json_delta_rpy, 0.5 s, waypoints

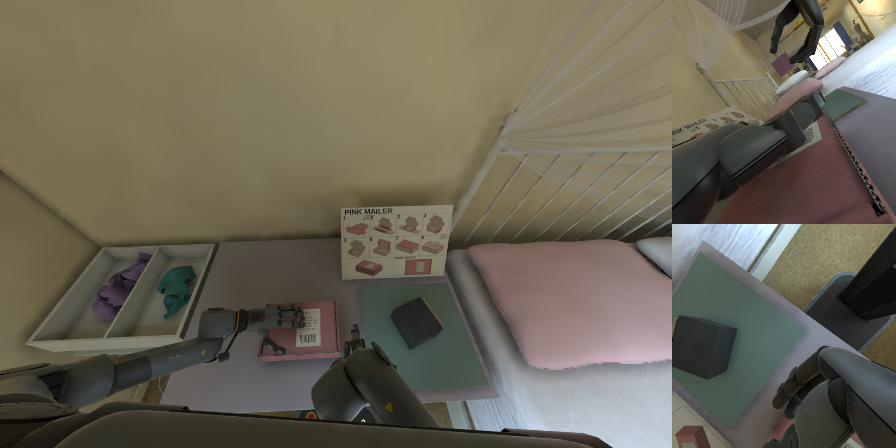R 293 -45 969, 90 -5 -44, -44 -20 -88, 31, tips 15 13 124, 25 61 125, 6 60 124, -14 62 121. L 357 179 819, 9 -46 -88, -27 84 -47, 20, tips 101 -69 63, 29 -103 124, 6 -107 124, -18 -105 121. Base. Head 3 48. Camera 127 4 1597, 67 4 -74, 5 -100 0

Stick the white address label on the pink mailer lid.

{"right": {"position": {"x": 0.8, "y": 0.1, "z": -0.2}, "thumb": {"thumb_x": 0.1, "thumb_y": -0.2, "thumb_z": 0.0}, "index": {"index_x": -0.1, "index_y": 0.1, "index_z": 0.0}, "ring": {"ring_x": -0.3, "ring_y": 0.6, "ring_z": 0.0}}, "left": {"position": {"x": -0.1, "y": 0.6, "z": 0.1}, "rotation": {"roll": 0.4, "pitch": 0.2, "yaw": 0.0}, "grip": 0.13, "thumb": {"thumb_x": 0.2, "thumb_y": -0.3, "thumb_z": 0.3}, "index": {"index_x": -1.0, "index_y": 7.0, "index_z": 2.0}, "middle": {"middle_x": 0.0, "middle_y": 7.9, "middle_z": 2.9}, "ring": {"ring_x": 0.1, "ring_y": -0.6, "ring_z": -0.6}}, "head": {"pan": 0.2, "tilt": 0.0}}
